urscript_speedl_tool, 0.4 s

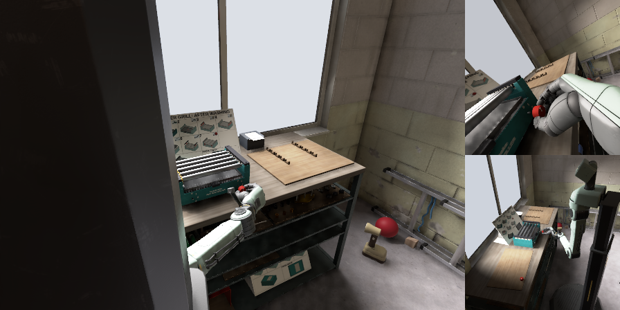R 38 599 861, -41 37 84, 88 -9 47, 20, tips 20 37 148, 31 79 149, 8 74 150, -14 52 67. Base. Camera 633, 0 44 90, 100 1 0

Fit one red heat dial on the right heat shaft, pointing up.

speedl(in_tool([0.001, 0.001, 0.006, 0.00, 0.00, 0.00]), a=5)
rq_move(243)
set_thumb([0.000, 0.000, 0.000])
set_index([0.000, 0.000, 0.000])
set_middle([0.000, 0.000, 0.000])
set_ring([0.000, 0.000, 0.000])
set_base([0.000, 0.000, 0.000])
